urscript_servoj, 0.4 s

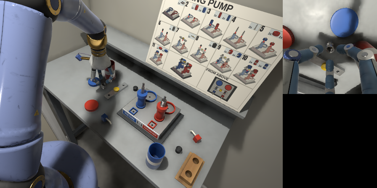R joints -24 35 0 94 0 51 26, 515 203 54, 0 0 -100, 100 -4 0, 31, tips 0 -24 147, 20 12 147, -21 12 146. Torso joints 530. Base. Camera 105 -231 589, 61 32 -73, 54 -84 8
servoj([-0.4178, 0.6188, 0.0033, 1.6390, -0.0042, 0.8849, 0.4617])
rq_move(199)
set_thumb([0.000, -0.024, 0.147])
set_index([0.020, 0.012, 0.147])
set_middle([-0.021, 0.012, 0.146])
set_torso([0.530])
set_base([0.000, 0.000, 0.0000])

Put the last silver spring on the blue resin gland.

servoj([-0.4181, 0.6427, 0.0033, 1.6462, -0.0043, 0.8543, 0.4622])
rq_move(198)
